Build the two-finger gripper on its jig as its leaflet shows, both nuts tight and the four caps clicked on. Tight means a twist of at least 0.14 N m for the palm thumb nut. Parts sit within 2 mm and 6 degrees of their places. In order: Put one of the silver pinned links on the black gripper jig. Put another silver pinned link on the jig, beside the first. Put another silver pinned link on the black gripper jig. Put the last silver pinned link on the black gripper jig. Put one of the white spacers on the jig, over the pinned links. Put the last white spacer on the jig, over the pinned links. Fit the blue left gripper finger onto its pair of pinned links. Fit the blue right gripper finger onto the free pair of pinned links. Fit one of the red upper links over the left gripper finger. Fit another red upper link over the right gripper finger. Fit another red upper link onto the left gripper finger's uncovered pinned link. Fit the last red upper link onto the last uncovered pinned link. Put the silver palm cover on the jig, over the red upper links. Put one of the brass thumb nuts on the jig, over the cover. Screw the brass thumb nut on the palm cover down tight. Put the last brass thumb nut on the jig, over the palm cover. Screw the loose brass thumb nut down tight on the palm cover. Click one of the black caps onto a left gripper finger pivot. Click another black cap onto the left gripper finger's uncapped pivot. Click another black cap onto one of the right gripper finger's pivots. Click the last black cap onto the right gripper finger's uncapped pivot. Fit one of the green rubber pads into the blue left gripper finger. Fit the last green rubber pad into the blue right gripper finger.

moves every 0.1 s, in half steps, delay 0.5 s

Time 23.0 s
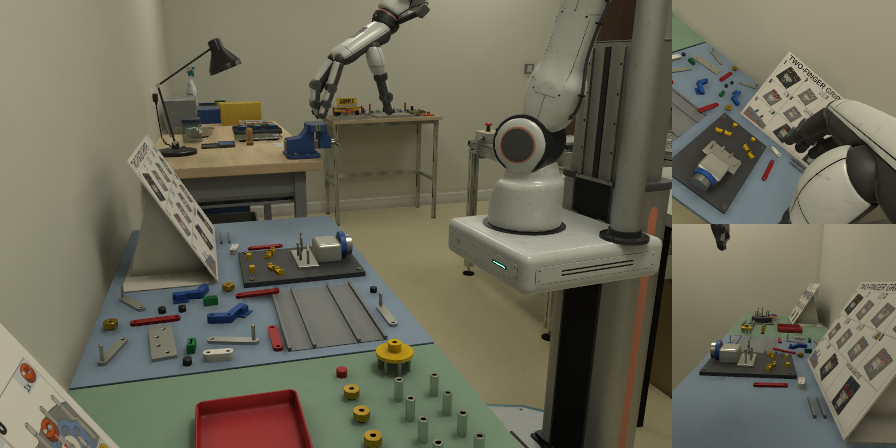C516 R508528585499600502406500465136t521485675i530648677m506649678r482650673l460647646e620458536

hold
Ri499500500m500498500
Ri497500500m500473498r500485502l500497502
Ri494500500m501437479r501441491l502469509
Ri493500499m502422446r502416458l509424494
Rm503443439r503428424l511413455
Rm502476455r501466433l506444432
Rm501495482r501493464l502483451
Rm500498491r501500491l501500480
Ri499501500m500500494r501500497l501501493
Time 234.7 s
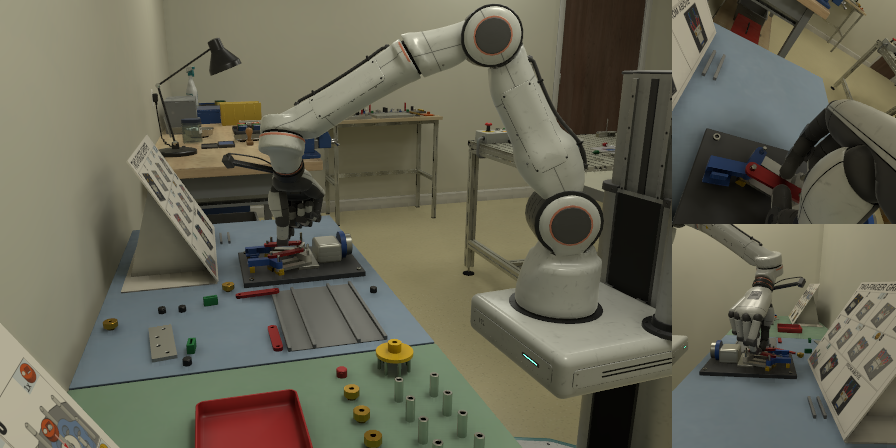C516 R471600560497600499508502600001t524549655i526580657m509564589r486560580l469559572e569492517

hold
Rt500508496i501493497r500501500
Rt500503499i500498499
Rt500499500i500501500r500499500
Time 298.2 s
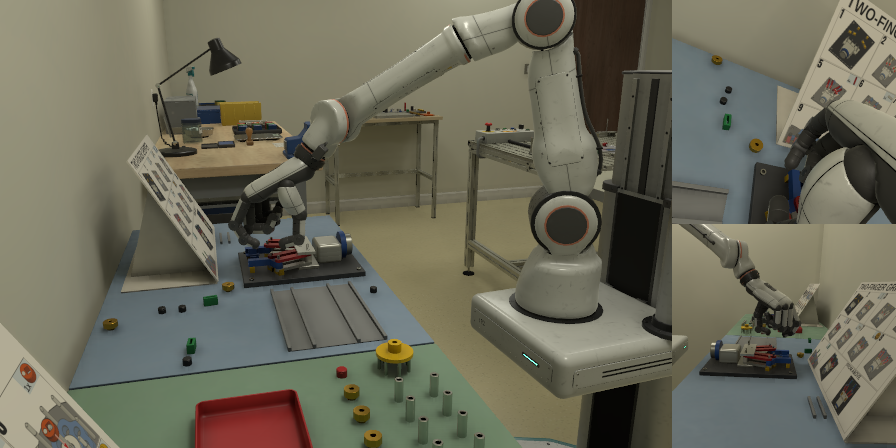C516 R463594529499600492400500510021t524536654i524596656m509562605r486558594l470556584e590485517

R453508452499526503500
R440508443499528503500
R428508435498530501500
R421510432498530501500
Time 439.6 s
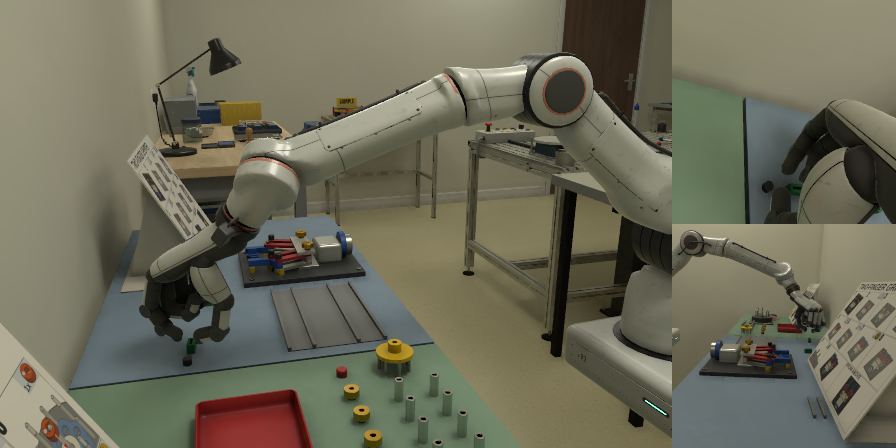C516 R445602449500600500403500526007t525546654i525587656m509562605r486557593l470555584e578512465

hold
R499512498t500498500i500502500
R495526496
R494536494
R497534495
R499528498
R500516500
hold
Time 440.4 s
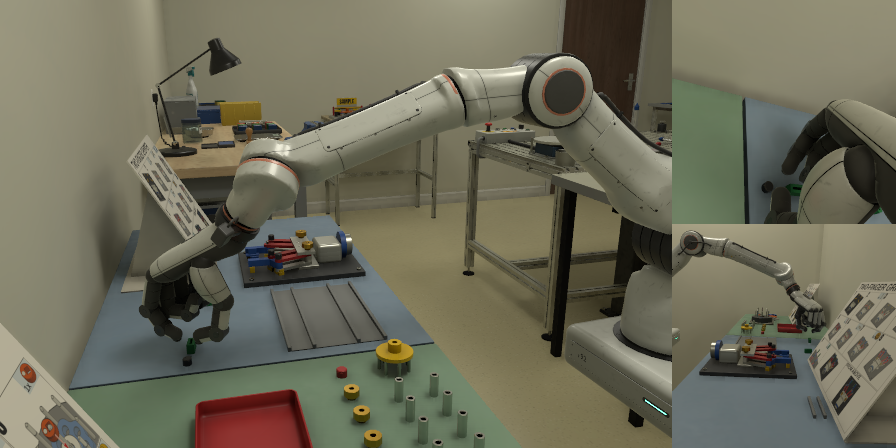C516 R444605449500600500403500526008t525545654i525588656m509562605r486557593l470555584e577513465

hold
Rt500504500i500498500
Rt500506500i500495500
hold
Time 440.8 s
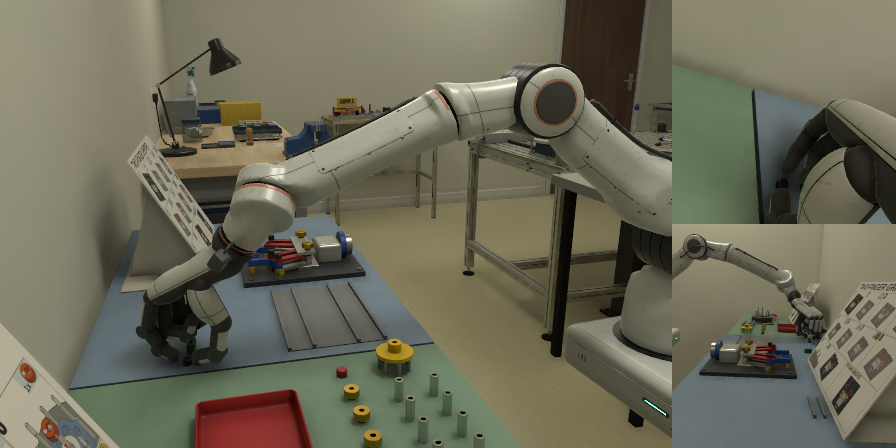C516 R443612448500600500403500526010t525544654i525589657m509562606r486557593l470555584e575516464

Ri500495500
Ri500495500
Rt500501500
Rt500502500i501495500
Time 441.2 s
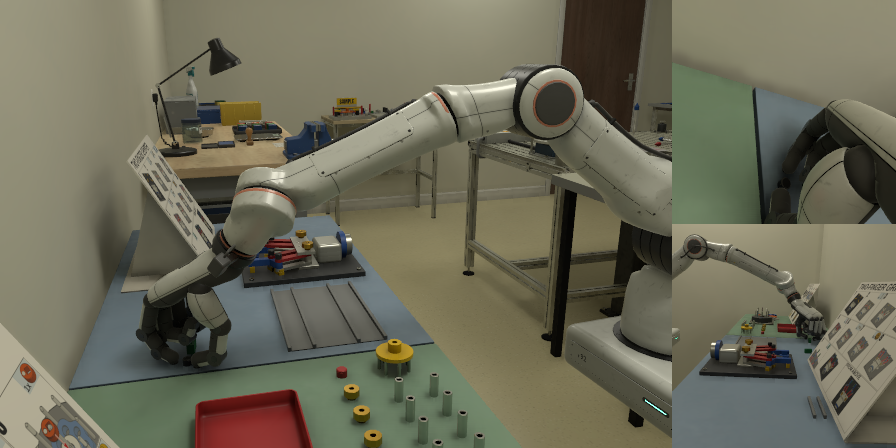C516 R443612448500600500403500526006t525547654i525587656m509562605r486557593l470555584e575516464

Rt500500499i500499499
Rt500503498i500497498m500500497r500500497l500501498
Rt501506497i501494497m500499495r500500496l501500496
Rt501507497i501494497r500500496l501501496
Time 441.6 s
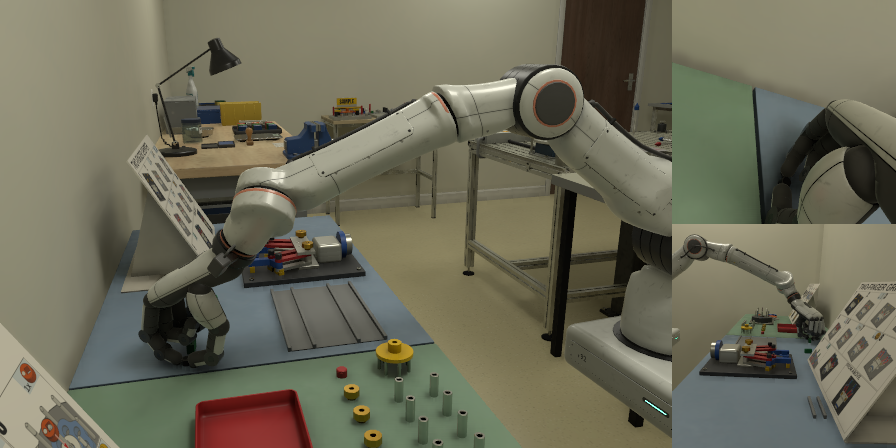C516 R443612448500600500403500526001t525550654i525583656m509562605r486557593l470555584e575516464

R503490501t501507498i501493498m500500495r500500496l501501496
R502482503i501493497m500500495r500500496l501501496
R499470510r500501496
R498462523t501508497m500500496r500501496l500501497
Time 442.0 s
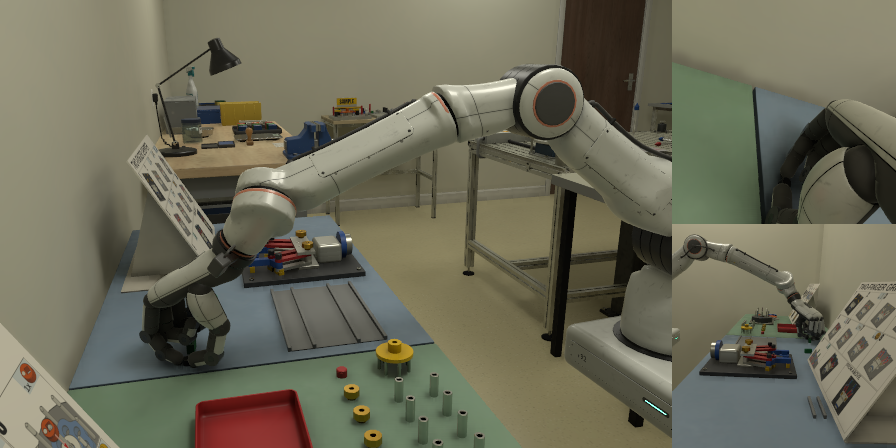C516 R443612448500600500403500526000t525550654i526581656m509562604r486557592l470556583e575516464

R495462555500502500500i502492496m500500496r500501496l500501497
R494472587
R492482607498502501500m500501496r500501496l500501497
R493486616498502501500
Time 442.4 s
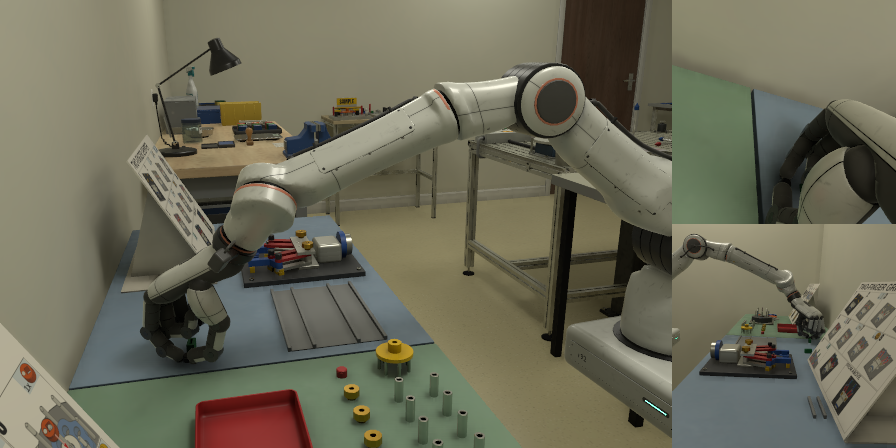C516 R443609448500600500403500526000t525551654i526580656m509561597r486557586l470557578e575515465

R498486620500504500500
R502486622i501492496m500502498r499502499l500501499
R505486620500502500500
R508488621500504500500
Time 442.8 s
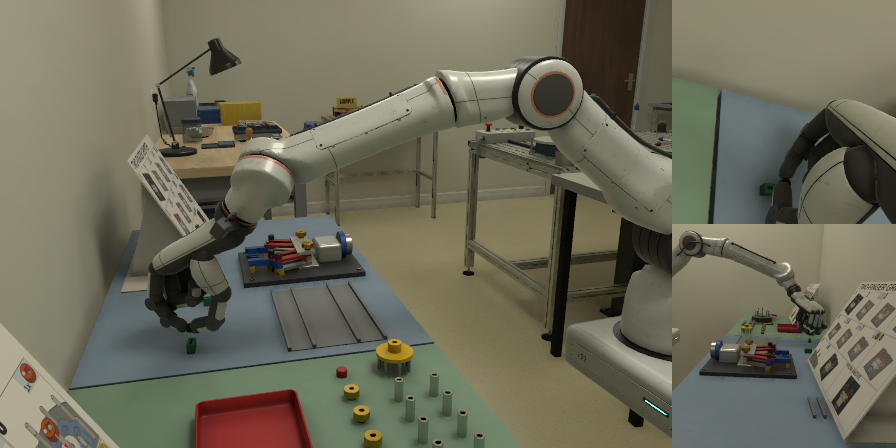C516 R442603462500600500404500527000t525552654i527580656m509561593r486558583l470558575e576513469

R512488616
R515488614500502500500
R519486616499504503500
R522488616
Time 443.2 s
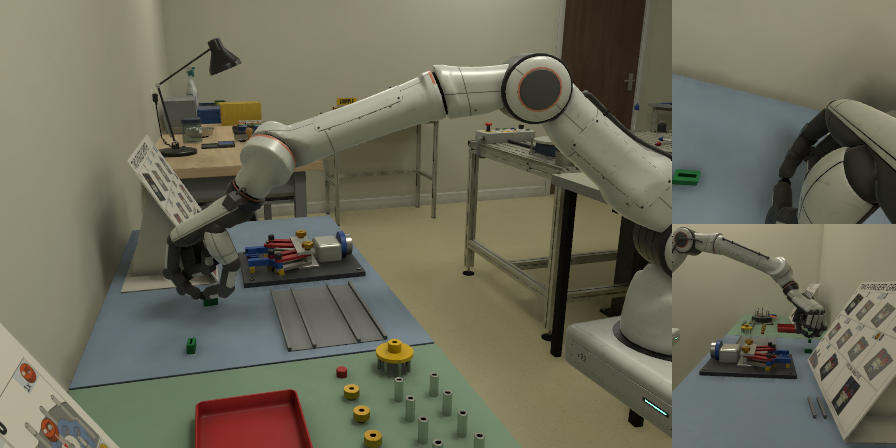C516 R441600492500600500404500529000t525552654i526580656m509564589r486560580l469560572e577512482

R529488612500504500500
R535488611
R537488607
R539488606501502502500
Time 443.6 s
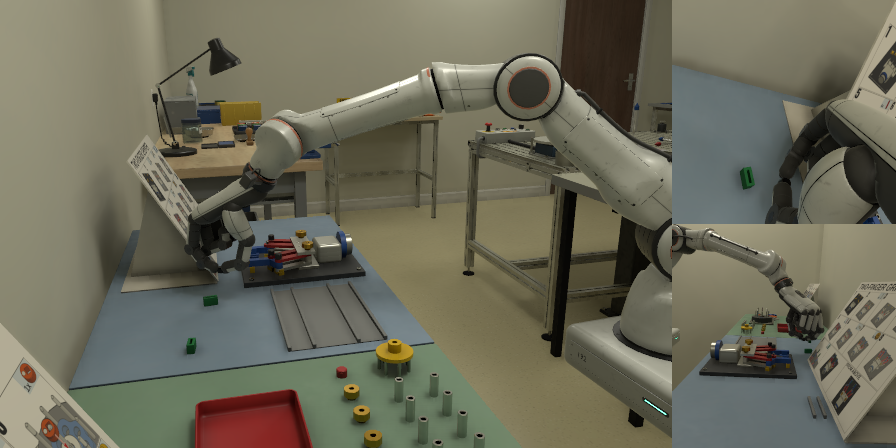C516 R444598515500600499405500530000t525552654i526580657m509564589r486560580l469560572e578512489

R537492588500504500500
R530496569
R520502546
R514504529
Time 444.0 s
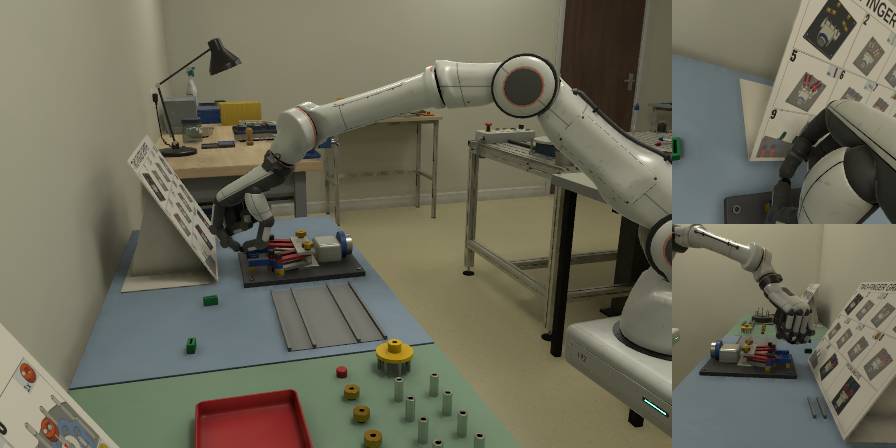C516 R450596540500600499405500532000t525552654i526580657m509564589r486560580l469560572e580512499

R507504515
R503504505
hold
hold
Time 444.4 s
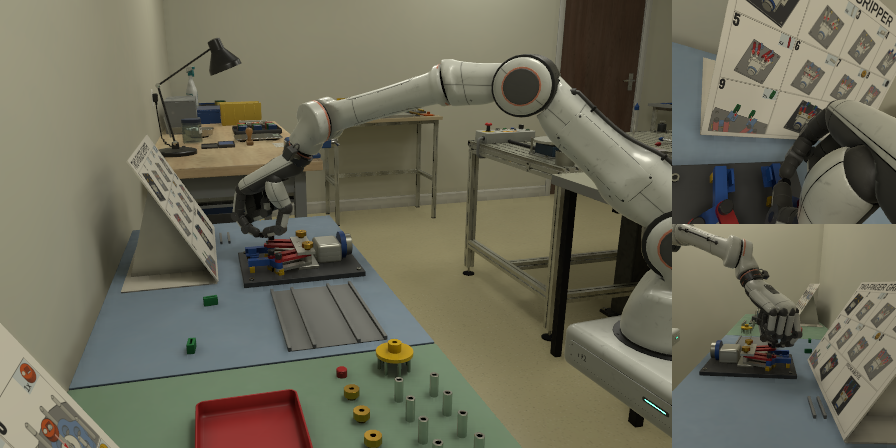C516 R457595558499600498406500534000t525552654i526580657m509564589r486560580l469560572e583512507

hold
hold
hold
R503496498
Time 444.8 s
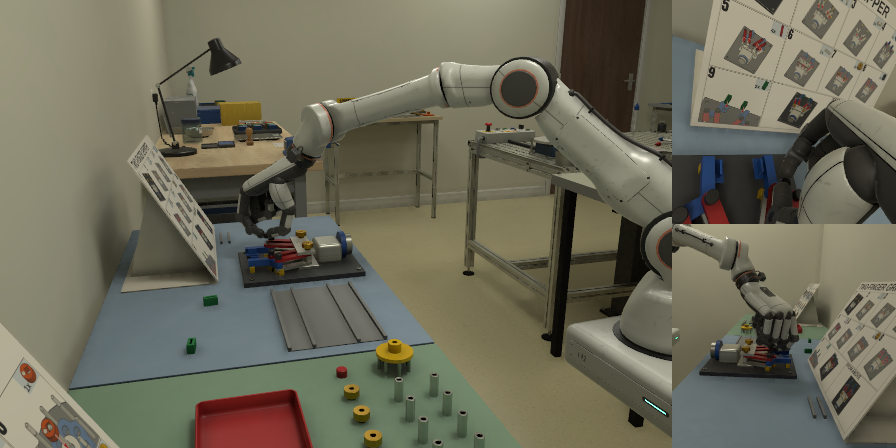C516 R458597561500600499406500534000t525552654i526580657m509564589r486560580l469560572e583513509

hold
R502496496
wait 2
R504500500
R506502498
R506502498
hold
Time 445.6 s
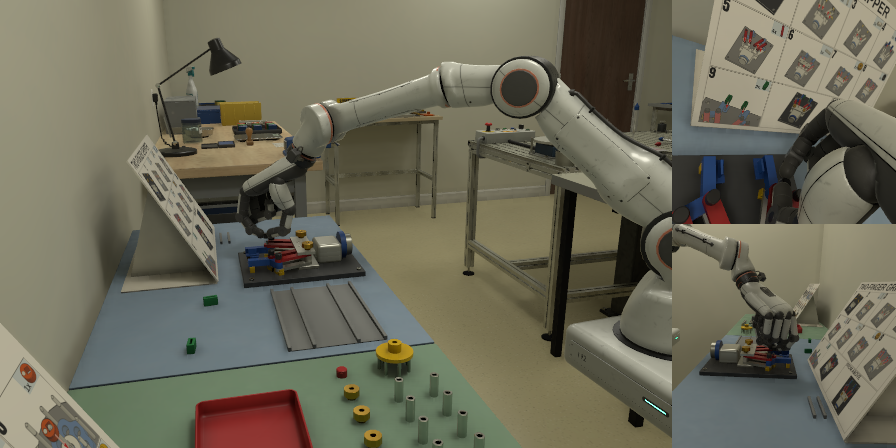C516 R458597561500600499406500534000t525552654i526580657m509564589r486560580l469560572e583513508

hold
hold
R502498499
R501500497
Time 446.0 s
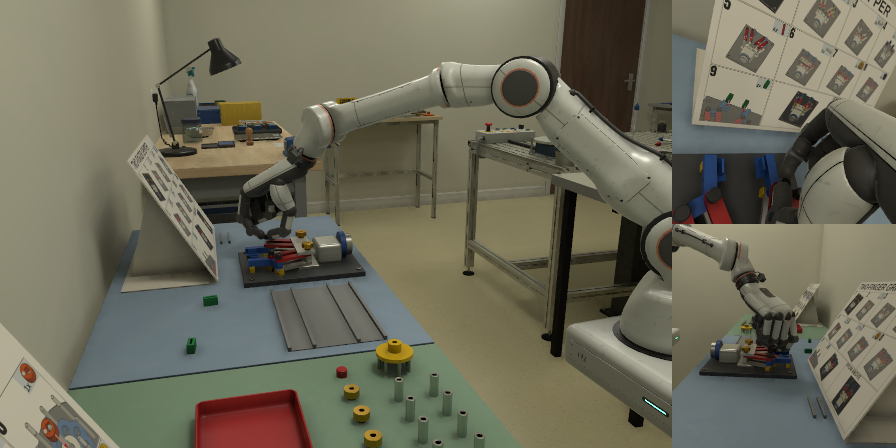C516 R458598561500600499406500534000t525552654i526580657m509564589r486560580l469560572e583513508

R499502498
R498502501
R504500502
R507500500
hold
R502498496
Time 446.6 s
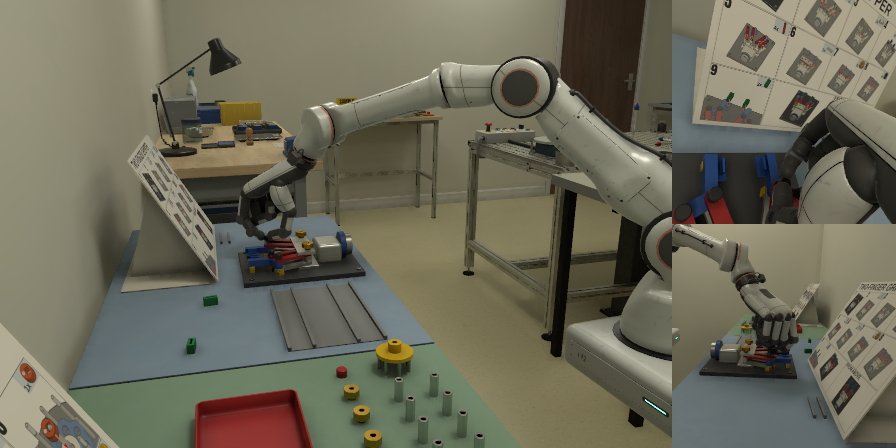C516 R458598561500600499406500534000t525552654i526580657m509564589r486560580l469560572e583513508

hold
R499498498
R500500500
hold
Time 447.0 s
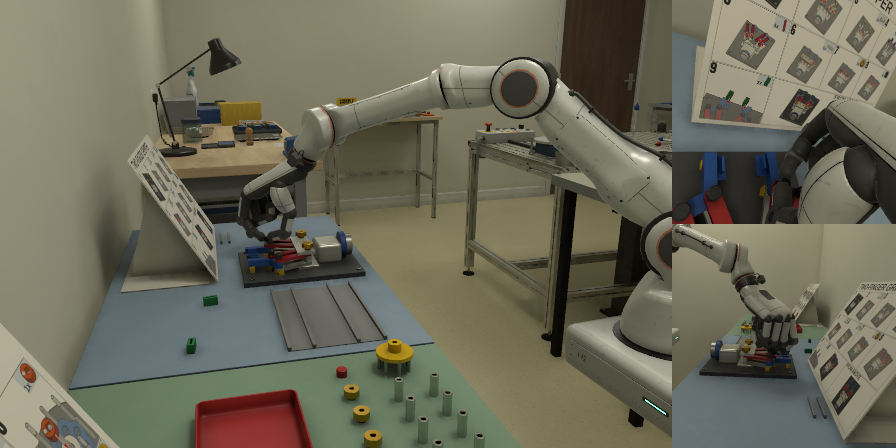C516 R458599561500600499406500534000t525552654i526580656m509564589r486560580l469560572e583513509

R503500501
hold
hold
hold
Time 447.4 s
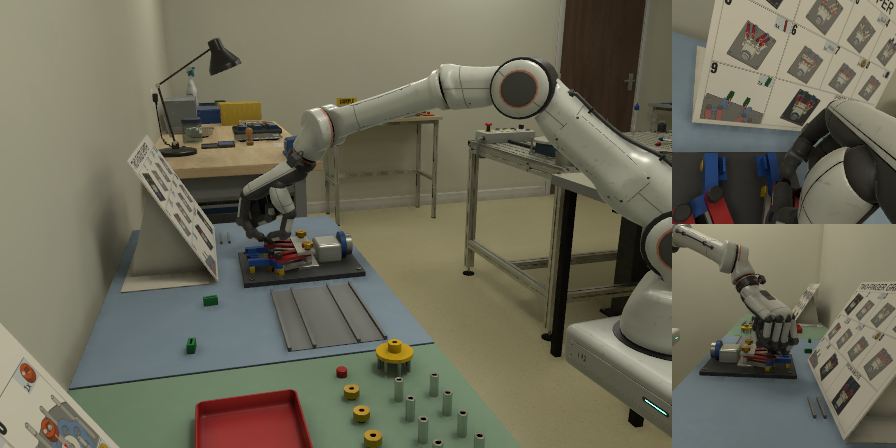C516 R458599561500600499406500534000t525551654i526580656m509564589r486560580l469560572e583513509

hold
R503500498
R503502498
R502504499
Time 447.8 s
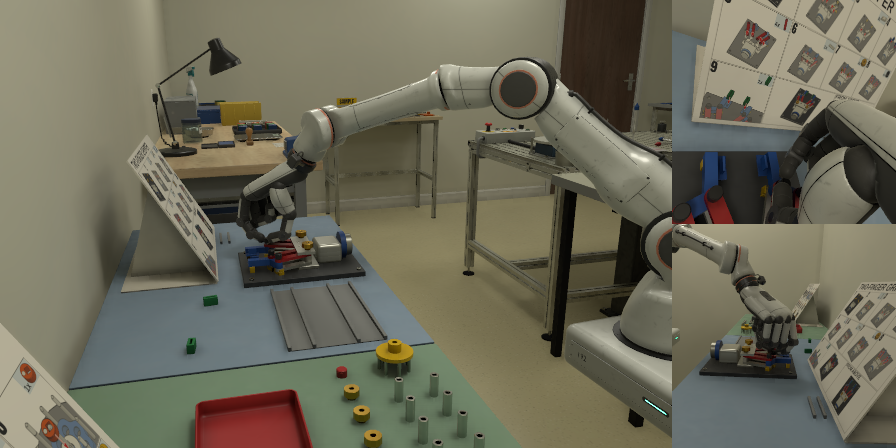C516 R458599561500600499406500534000t525551654i526580656m509564589r486560580l469560572e583513509

R503504501
R503500501t502507498r500501499
R503496498
R503492498
R502488499
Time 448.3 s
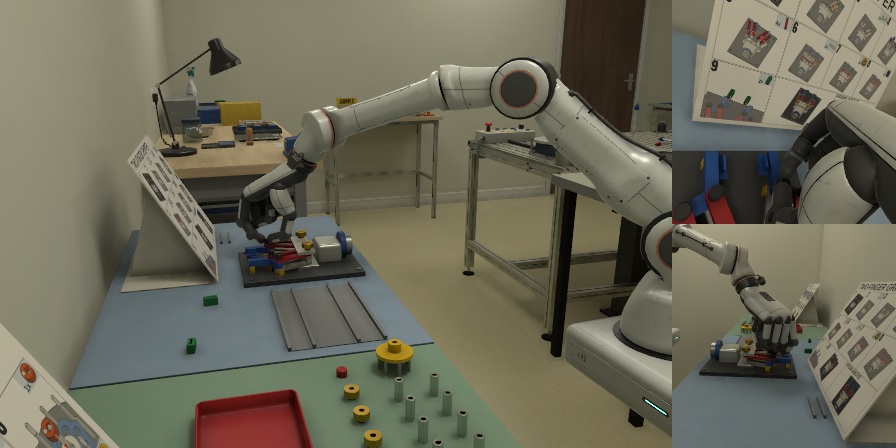C516 R458600561500600499406500534000t525551654i526580656m509564589r486560580l469560572e583513509

R502488499
hold
Rt501509496i501492496
hold
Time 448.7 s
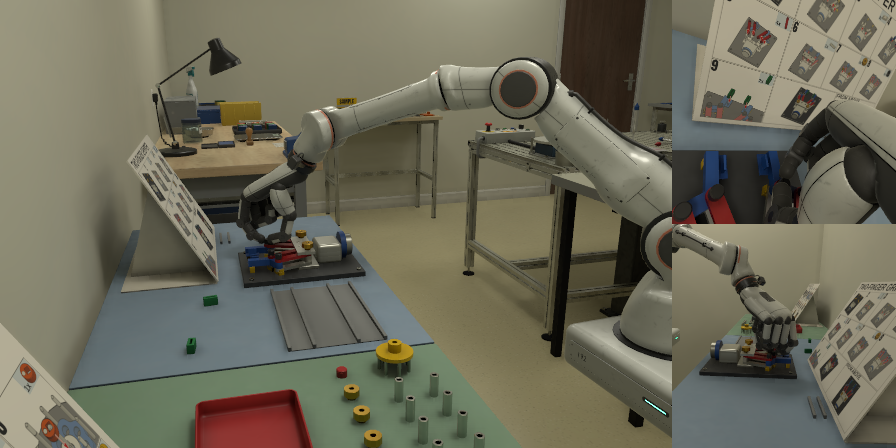C516 R458600561500600499406500534000t526552654i526580657m509564589r486561579l469560572e583513509

Rt501507497i501494497
R502498499t500502499i500498499
Rt500499500i500501500
R502486499t500498500
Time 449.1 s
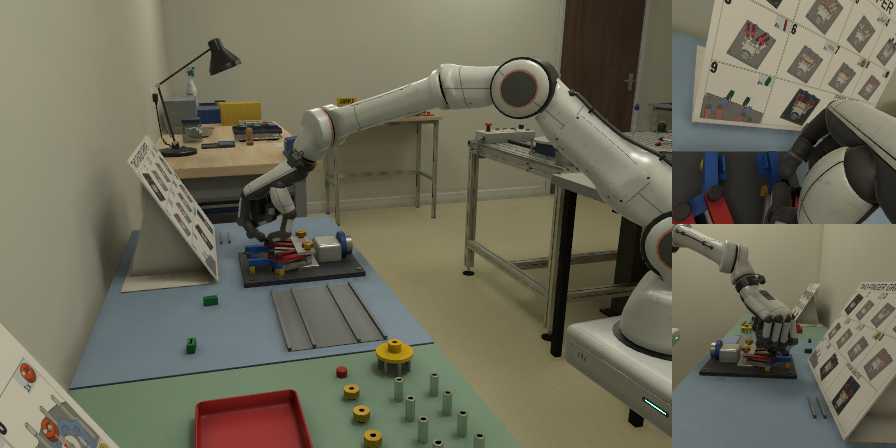C516 R458599561500600499406500534000t526551655i526580656m509564589r486561579l469560572e583513509

R503472498t500498500i500502500
R504470500497500502500t500496500i500505500m500499503r500499502l500499502
R506476501495500503500i500506500m500498506r500498505l501498504
R506486506494500502500i499505500m500499508l500498504
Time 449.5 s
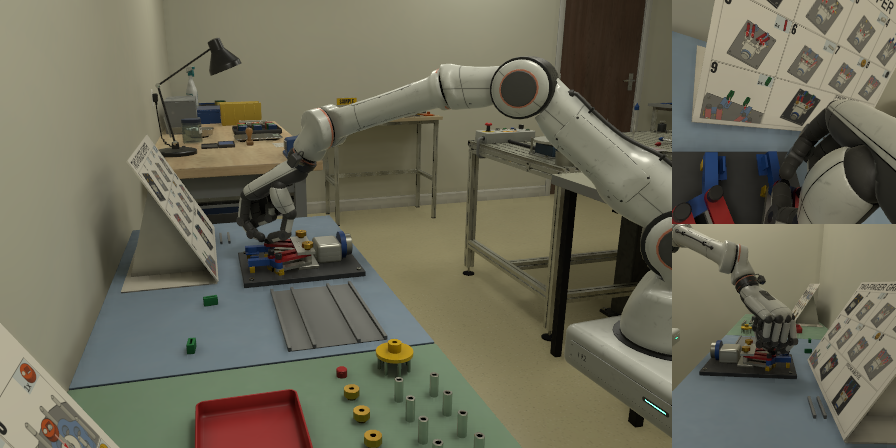C516 R458599561500600499406500534000t525551655i526580657m509564589r486561579l469560572e583513509

R505490504494500502500t499499500m500500509r500496506l501498507
Rm500500509r500498508l500499505
R502496499498500501500m500499507l500500504
Rr500501505l501500502
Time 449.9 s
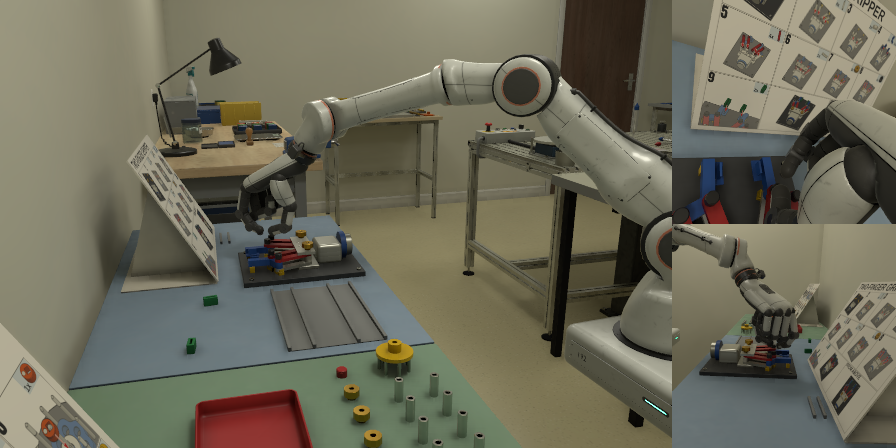C516 R458594561498600497406499534004t525548655i526583657m509563590r486560580l469559573e584512508

Rm500500503r500500503l501500502
R503498498t500504500i500497500l501499504
R503502498t500505500i501495500l501499503
R503508498i501495500r500500501
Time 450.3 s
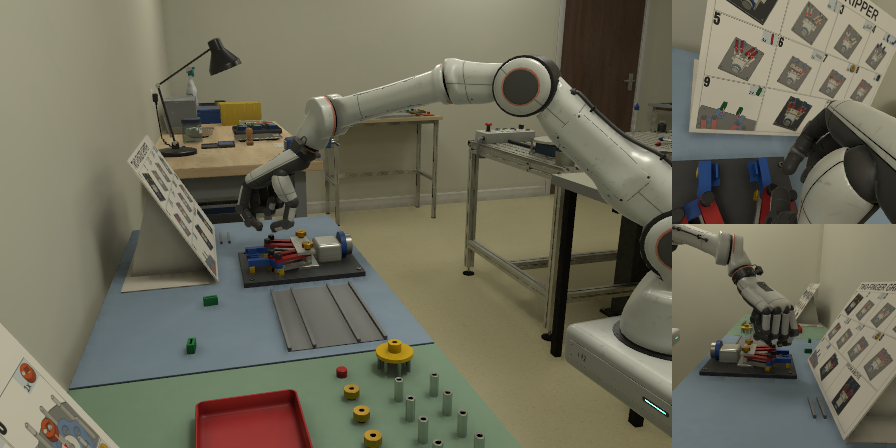C516 R458593562498600494406500534007t524546655i525587657m509562602r486556589l469557580e584513510

R503512498t500503500i501495500
R504512500t500503500i500495500
R503508501i500495500
R502506499t500504500i500495500
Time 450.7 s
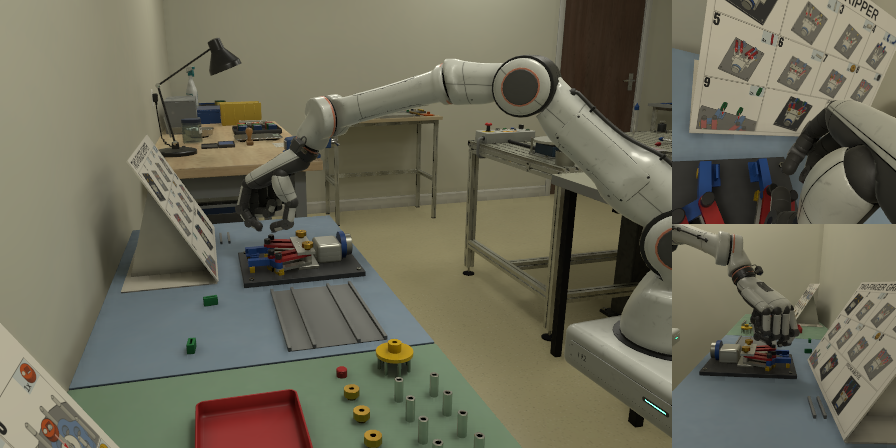C516 R458593562498600494406500534005t524548655i525586657m509562605r486557593l470556584e584513510

R502506499t500504500i501494500
R502504499t500504499
Rt500505499
R503502498t500502499i500498499r500500499
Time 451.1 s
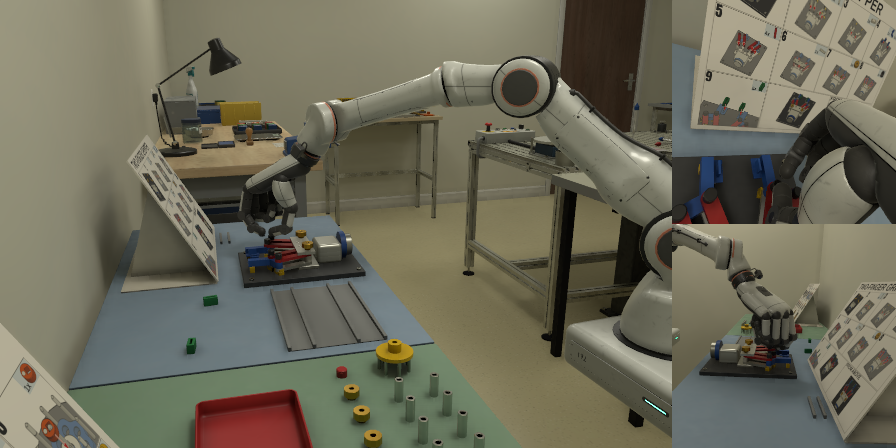C516 R459597562498600494406500534000t524553655i526579657m509562605r486557594l470556585e584513510

Rt501505497i501495497m500500496r500501497l500500497
Rt501507496i501492496m500499495r500500496l501500496
Rr500500496
R503502498m500500495r500500496l501501496
R503504498m500500495r500500496l501501496
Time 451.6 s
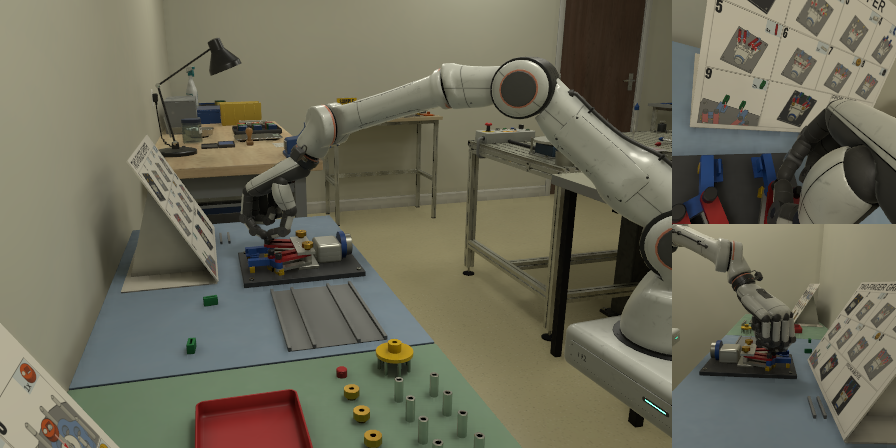C516 R458598562497600494406500534000t524557655i527575657m509562605r486557594l470556585e583513510

Rr500500496
Rm500500496r500501496l500501497
Rm500500496r499501496l500501497
Rm500500496r499501496l500501497
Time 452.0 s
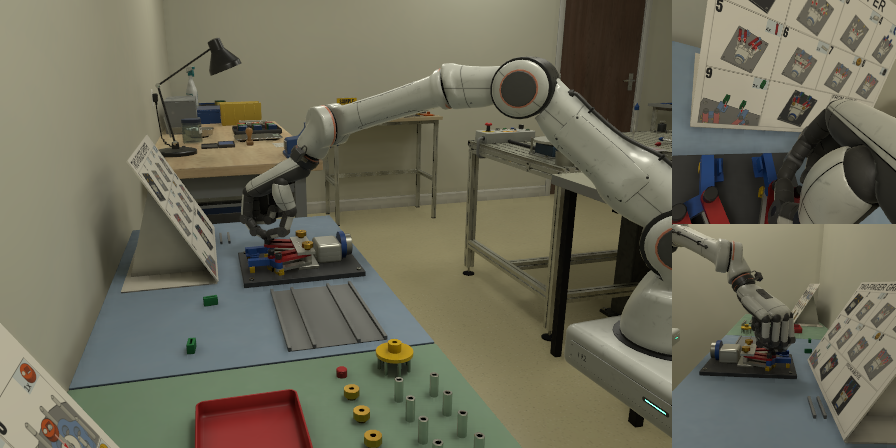C516 R458598562497600494406500534000t524557654i527573656m509561600r486557589l470556580e583513510

Rm500501496r499501497l500501497
R503494498r500502497
R504486500m500502498l500501498
R504484507m500502498r500502499
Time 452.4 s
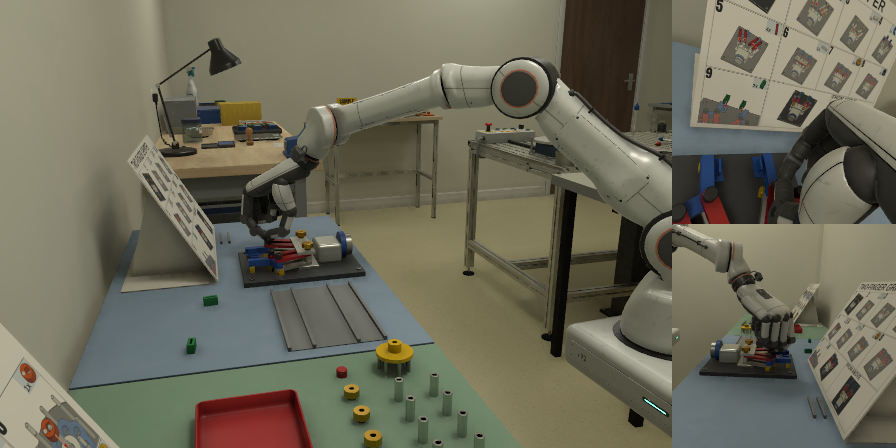C516 R458598562497600494406499534000t524557654i527573656m510561595r487557585l470557577e583513510

R504486514t501507497r499502499
R506492525r499502499
R506494532
R507496526
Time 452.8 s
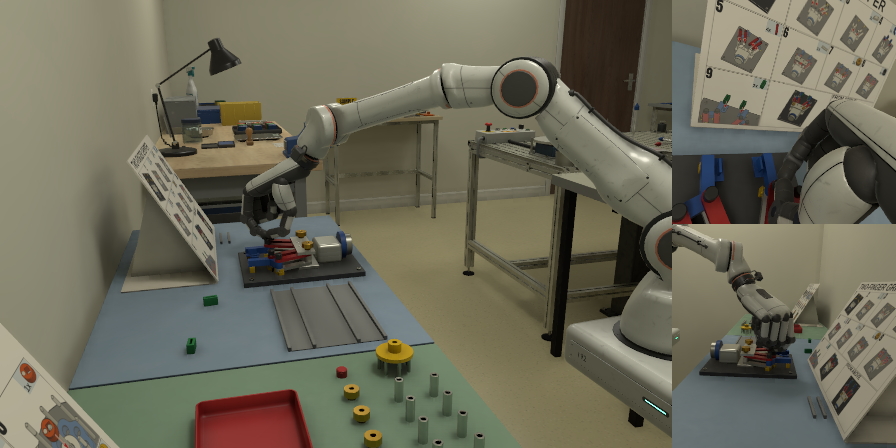C516 R459598562498600494406500534000t524557654i527573657m510562590r486559581l469559573e584513510

R506496513
R503500505
R501504502
R503508501
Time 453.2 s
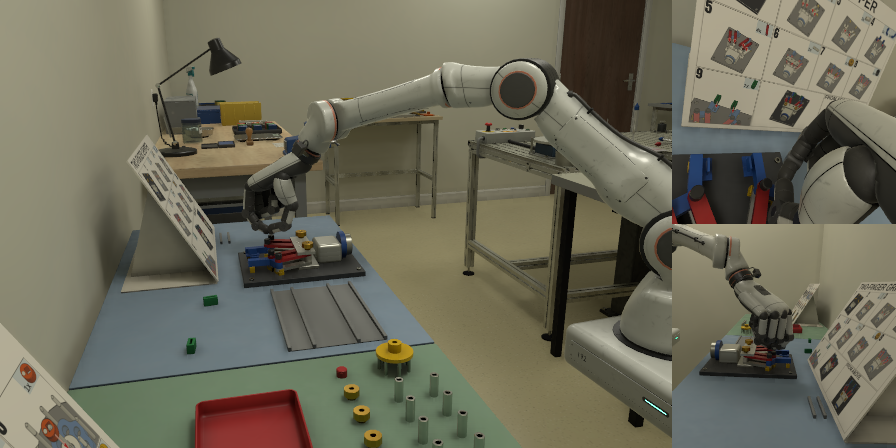C516 R459596567498600494406500534000t524557654i527573657m510564589r485561579l469559572e583515512

R503508501
R503506498
R503504498
hold
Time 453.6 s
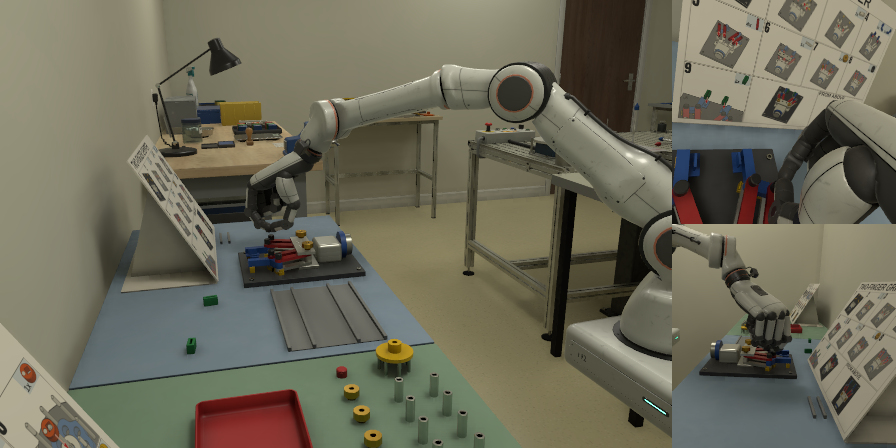C516 R460596569498600494406500534000t524557654i527573657m510564589r485561579l469559572e583516513

hold
R503504498
hold
R503504498
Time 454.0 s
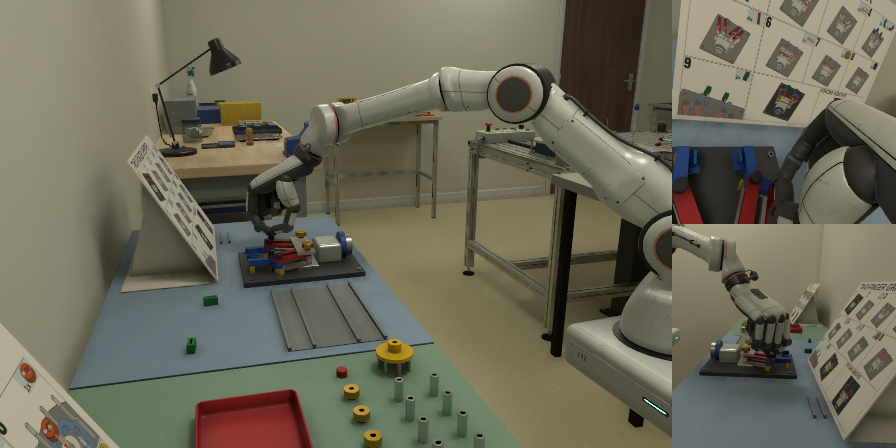C516 R460598569497600494406500534000t524557654i527573657m510564589r485561579l469559572e583516514

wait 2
R503494498
R504484495
R503482486
R505488471
R507494451
R509494435
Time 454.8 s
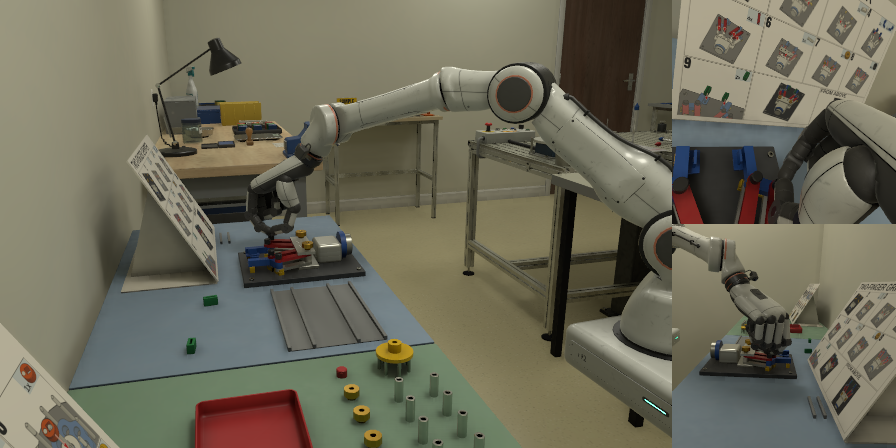C516 R460598569497600494406499534000t524557654i527573656m510564589r485561579l469559572e583516514

R513494428
R514494429
R515494434
R513496442
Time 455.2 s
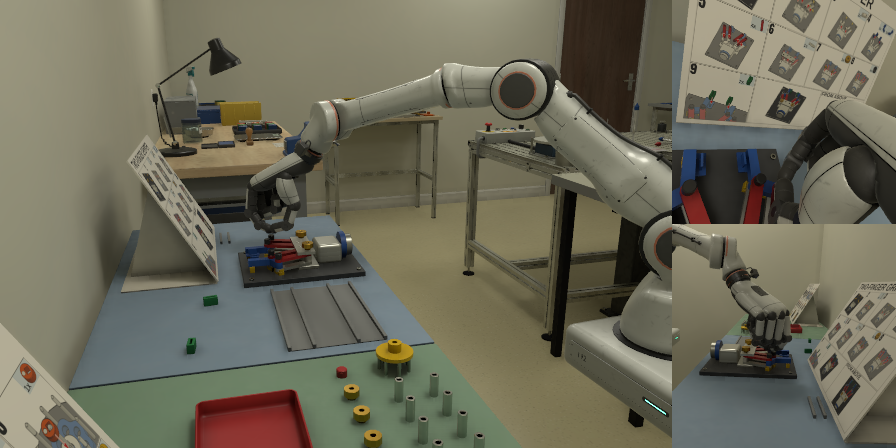C516 R460596566497600494406500534000t524557654i527573656m510564589r485561579l469559572e584514512

R510498460
R505500478
R502502492
R501506497
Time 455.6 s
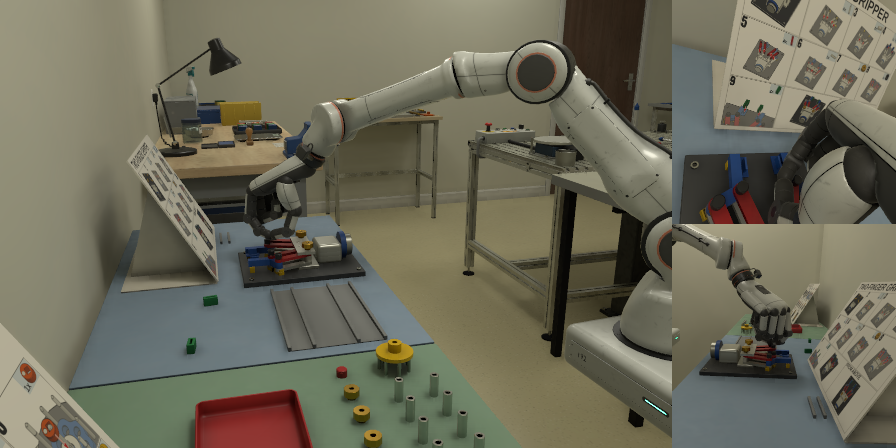C516 R462595549497600494406499534000t524557654i527573656m510564589r485561579l469559572e590504502

R502508499
R502506499
R502504499
R502504499
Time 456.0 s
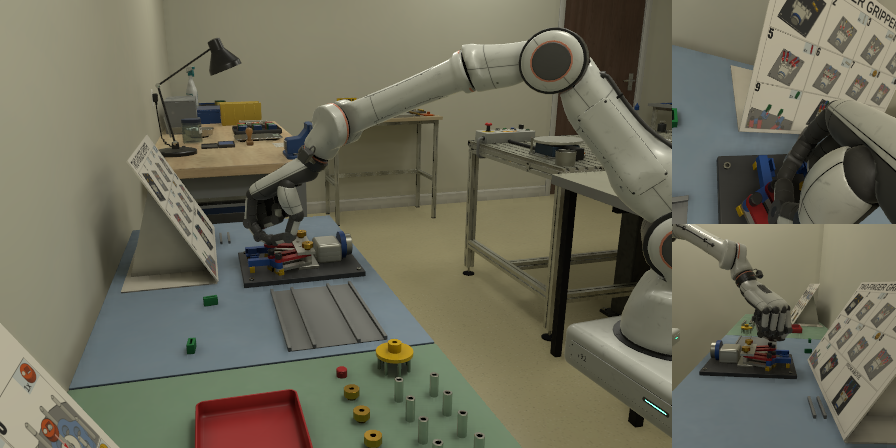C516 R464595542497600494406499534000t524557654i527573656m510564589r485561579l469559572e591502500

hold
hold
R502500499
hold
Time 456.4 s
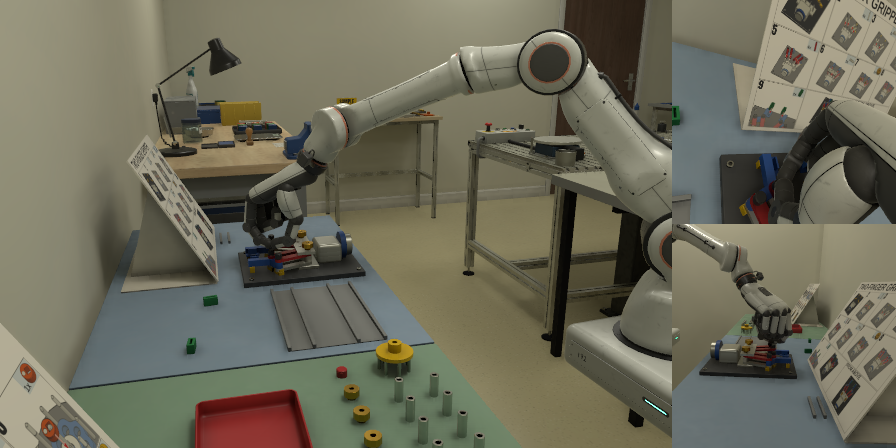C516 R464597542498600494406500534000t524557654i527573656m510564589r485561579l469559572e591503500

R502502499
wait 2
R502492499
R503482498
R506482494
R511488488
R518496479
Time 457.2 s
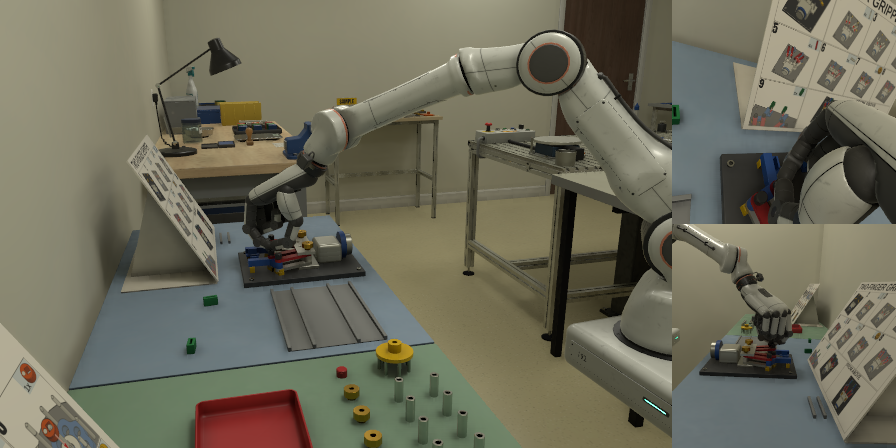C516 R464598542497600494406500534000t524557654i527573656m510564589r485561579l469559572e590503500

R523496473
R519496478
R511498488
R506502494
